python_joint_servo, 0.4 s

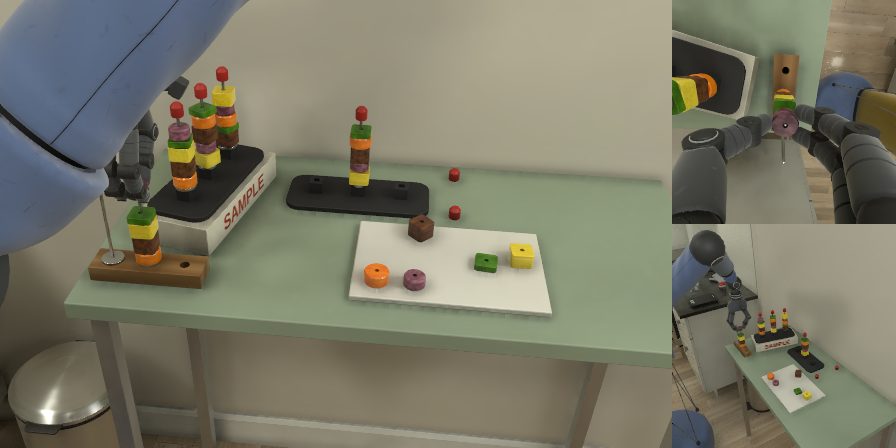R joints -29 137 37 136 -58 26 -5, 529 -283 162, -3 1 -100, -100 9 3, 23, tips 0 -24 176, 15 21 178, -15 20 178. Torso joints 605. Base. Camera -336 -565 674, 83 0 -56, 1 -100 1
arm.servo_j([-0.514, 2.385, 0.637, 2.374, -1.015, 0.448, -0.093])
arm.gripper.move(0.023)
arm.move_thumb(0.000, -0.024, 0.176)
arm.move_index(0.015, 0.021, 0.178)
arm.move_middle(-0.015, 0.020, 0.178)
torso.move(0.605)
base.move(0.000, 0.000, 0.000)

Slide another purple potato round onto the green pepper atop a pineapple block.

arm.servo_j([-0.561, 2.387, 0.621, 2.386, -0.990, 0.383, -0.083])
arm.gripper.move(0.008)
arm.move_thumb(0.000, -0.015, 0.173)
arm.move_index(0.015, 0.014, 0.176)
arm.move_middle(-0.015, 0.014, 0.176)
